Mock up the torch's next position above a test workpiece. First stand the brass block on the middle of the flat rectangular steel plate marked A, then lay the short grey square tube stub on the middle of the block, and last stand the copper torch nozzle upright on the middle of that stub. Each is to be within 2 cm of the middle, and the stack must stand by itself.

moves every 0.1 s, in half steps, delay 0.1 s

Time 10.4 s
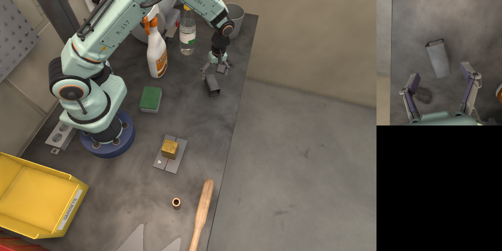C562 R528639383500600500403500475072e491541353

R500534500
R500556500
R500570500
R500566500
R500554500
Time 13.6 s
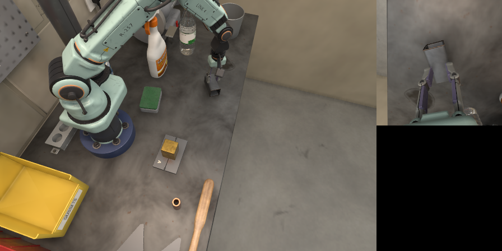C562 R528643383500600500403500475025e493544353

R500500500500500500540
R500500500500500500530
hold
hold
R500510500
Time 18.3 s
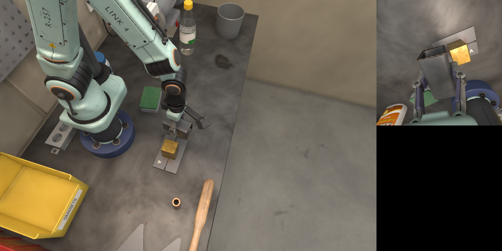C562 R495629323500600500460501408039e463518328

R480536467500488504500
R493532488
R498526496
R500516498
hold
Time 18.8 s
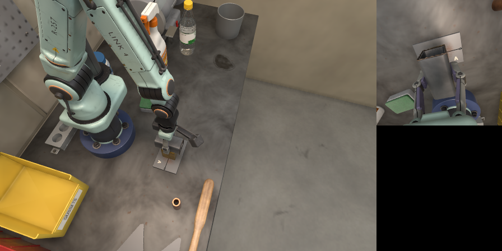C562 R490635315498600500469500405039e469521323

R500502500
hold
hold
R500502500500500500532
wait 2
R500502500
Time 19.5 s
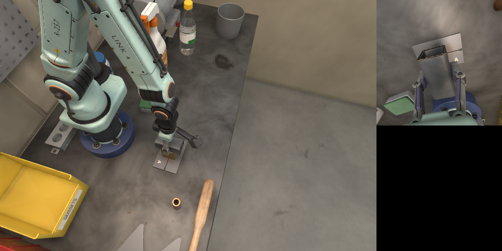C562 R490636315499600501469500405041e470522323

hold
hold
hold
hold
R500484500
R500466498
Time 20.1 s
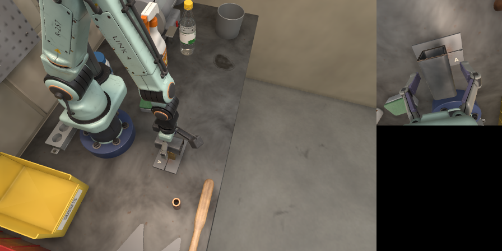C562 R490637315498600500469500405072e470522323

R503444482500500498500
R506432460498500496500
R512442425
R516462393500500498488
R519484371
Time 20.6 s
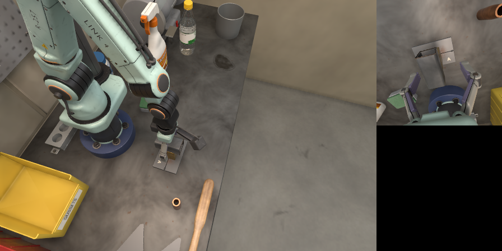C562 R491626308500600500469500405072e461518324

R518500361
R518516363
R517526373e557542441
R514532399
R510532428498500500500
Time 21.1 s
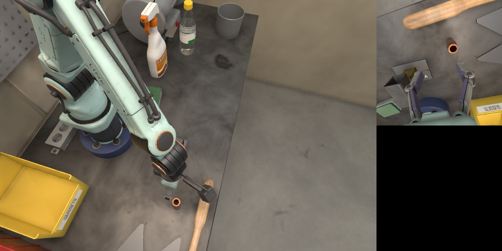C562 R495628282500600501469501405060e467522314

R504524458
hold
hold
hold
R500500500
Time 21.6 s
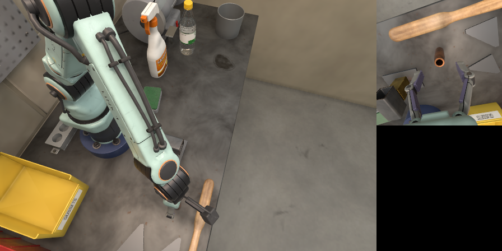C562 R496631275500600500469500405060e472527308

hold
R500502500
R500520500
R500544500
R500572500
R500590500
R500586500
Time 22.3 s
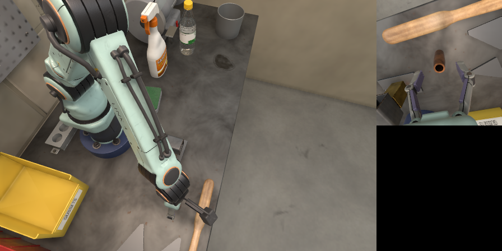C562 R496638274500600500469500405060e476530306

R500568502
R500542502
hold
hold
R500502500500500500460
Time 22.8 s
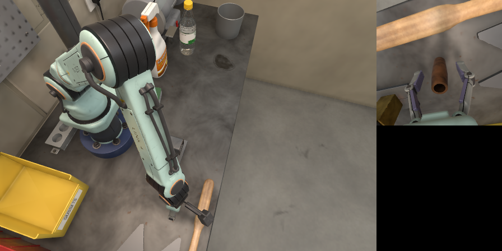C562 R496649275500600500469500405060e482538301

R500500500500500500460
R500500500500500500460
hold
R500500500500500500460
hold
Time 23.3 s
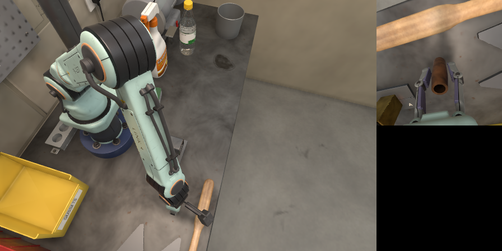C562 R496649275500600500469500405024e482538301

hold
hold
R500498500
R500482500
R500462500
R500446500
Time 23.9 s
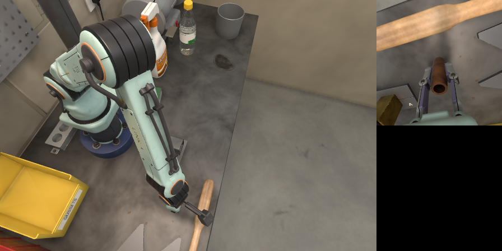C562 R496649275500600500469500405022e482538301

R500442500
R500456500
R500474500
hold
hold
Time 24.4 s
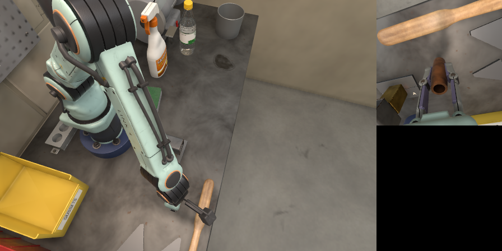C562 R496640275500600500469500405022e477532305

hold
hold
R500484504
R499468510
R497438524
R494416540
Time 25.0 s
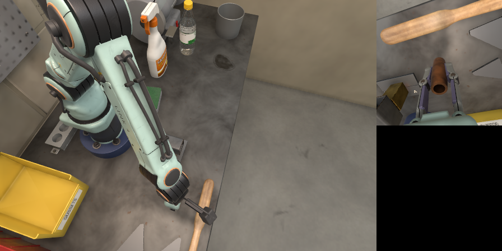C562 R496638275500600500469500405022e476530306

R488406563
R487408587
R482422607
R481440619
R479460627
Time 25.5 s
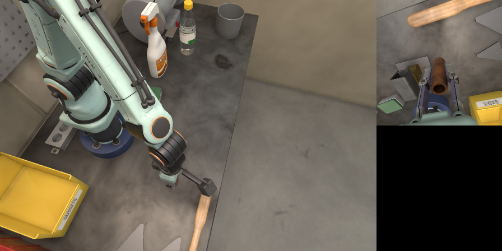C562 R494621288501600500469500405022e462519319

R479480629
R482500613
R485518591
R491528558
R494530532
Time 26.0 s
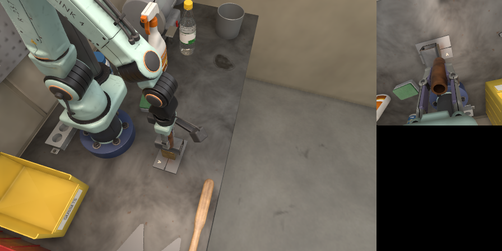C562 R490617311500600500469500405022e450515328

R497528512
R500524504
hold
R500508500
hold
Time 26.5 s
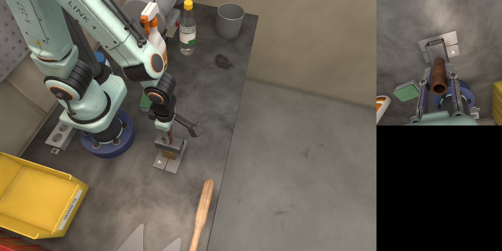C562 R490622315500600500469500405022e454516328

hold
hold
R500502500500500500538
hold
hold
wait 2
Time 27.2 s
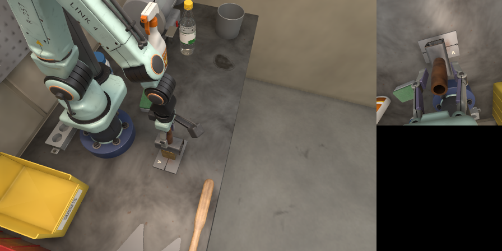C562 R490623315500600500469500405052e454516328

hold
R500492500
R500478500
R502450500
R502418500
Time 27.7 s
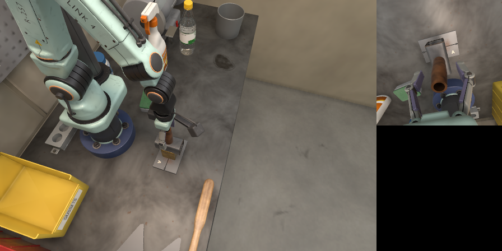C562 R490621315500600500469500405060e453515328

R500394500
R500380500
R498388500
R498408500
R498438500
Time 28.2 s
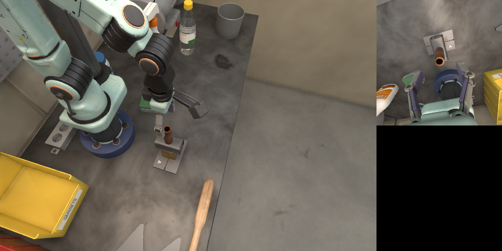C562 R490600315501600500469500405060e436514331

R500466500
hold
hold
hold
hold
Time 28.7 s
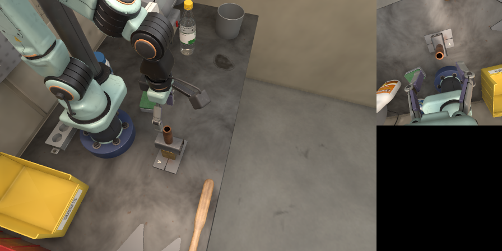C562 R490595315500600500469500405060e432514332

hold
hold
hold
hold
hold
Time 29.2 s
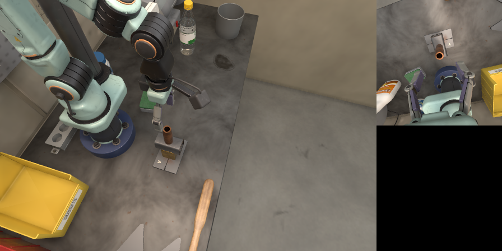C562 R490595315500600500469500405060e432514332

hold
hold
hold
hold
hold
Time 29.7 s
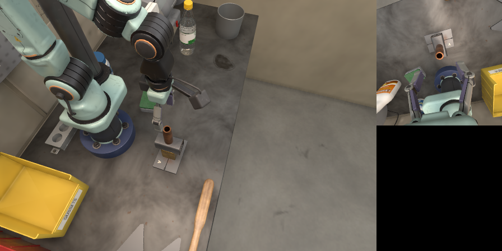C562 R490595315500600500469500405060e432514332

done
